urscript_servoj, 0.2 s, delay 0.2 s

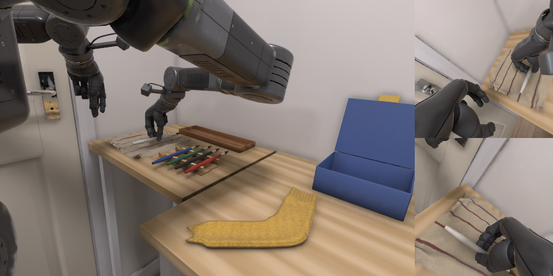R joints 54 57 -62 90 75 -50 -7, 527 -288 37, 0 -1 -100, 82 57 0, 8, tips 15 35 125, 24 58 125, 6 57 125, -10 41 60, -21 41 55. L joints 85 -4 -88 93 47 -98 96, 428 -134 149, 0 1 -100, -100 -4 0, 38, tips 15 -20 125, 24 -73 126, 6 -73 125, -10 -41 66, -22 -39 59. Torso joints 328. Base. Camera -242 -285 273, 93 -22 -30, -22 -97 3
servoj([0.9461, 0.9903, -1.0798, 1.5741, 1.3053, -0.8692, -0.1279]) # right
rq_move(234) # right
set_thumb([0.015, 0.035, 0.125]) # right
set_index([0.024, 0.058, 0.125]) # right
set_middle([0.006, 0.057, 0.125]) # right
set_ring([-0.010, 0.041, 0.060]) # right
set_little([-0.021, 0.041, 0.055]) # right
servoj([1.4782, -0.0675, -1.5379, 1.6286, 0.8202, -1.7082, 1.6713]) # left
rq_move(154) # left
set_thumb([0.015, -0.020, 0.125]) # left
set_index([0.024, -0.073, 0.126]) # left
set_middle([0.006, -0.073, 0.125]) # left
set_ring([-0.010, -0.041, 0.066]) # left
set_little([-0.022, -0.039, 0.059]) # left
set_torso([0.328])
set_base([0.000, 0.000, 0.0000])

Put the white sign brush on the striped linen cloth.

servoj([0.9208, 0.9665, -1.0869, 1.5377, 1.2941, -0.8355, -0.1466]) # right
rq_move(255) # right
set_thumb([0.016, 0.042, 0.123]) # right
set_index([0.023, 0.055, 0.125]) # right
set_middle([0.006, 0.054, 0.125]) # right
set_ring([-0.011, 0.041, 0.060]) # right
set_little([-0.020, 0.040, 0.055]) # right
set_index([0.024, -0.073, 0.125]) # left
set_middle([0.006, -0.074, 0.125]) # left
set_ring([-0.010, -0.040, 0.066]) # left
set_little([-0.021, -0.040, 0.058]) # left
set_base([0.000, 0.000, -0.0003])
